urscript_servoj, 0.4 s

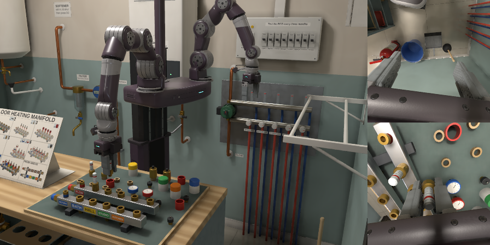R joints 67 43 30 88 0 19 -74, 211 -550 989, 0 0 -100, -12 99 1, 23. L joints 15 4 27 123 0 26 -15, 323 257 1153, 0 0 -100, 0 100 0, 94. Torso joints 904. Base. Camera 1166 -1248 1505, -62 73 -28, 76 65 0
servoj([1.1741, 0.7455, 0.5276, 1.5333, -0.0046, 0.3399, -1.2934]) # right
rq_move(192) # right
servoj([0.2573, 0.0651, 0.4713, 2.1490, 0.0021, 0.4571, -0.2594]) # left
rq_move(0) # left
set_torso([0.904])
set_base([0.000, 0.000, 0.0000])

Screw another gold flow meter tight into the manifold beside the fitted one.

servoj([1.1337, 0.9105, 0.4468, 1.3353, -0.0044, 0.4462, -1.7915]) # right
rq_move(255) # right
servoj([0.2579, 0.0746, 0.4689, 2.1525, 0.0015, 0.4466, -0.2594]) # left
set_torso([0.907])
set_base([0.000, 0.000, -0.0002])
